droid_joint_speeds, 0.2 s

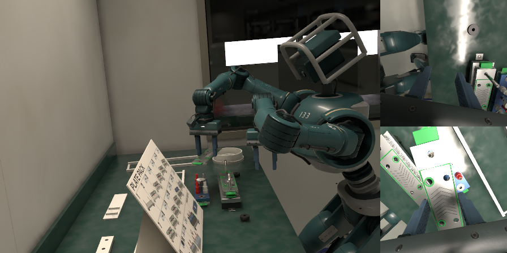R joints 121 23 -111 94 -61 82 -5, 452 -75 933, 0 0 -100, 93 -37 0, 51. L joints 110 42 -83 136 -65 94 172, 267 124 933, 0 0 -100, 97 -24 0, 44. Torso joints 255. Base. Camera 461 1409 1365, 3 -98 -21, -100 -1 -8

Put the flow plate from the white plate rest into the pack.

[0.00, -0.24, 0.21, 0.15, 0.03, 0.01, -0.23, 0.63, 0.00, 0.00, 0.00, -0.01, 0.01, 0.01, 0.00, 0.60, -0.003, 0.000, 0.000, 0.00]
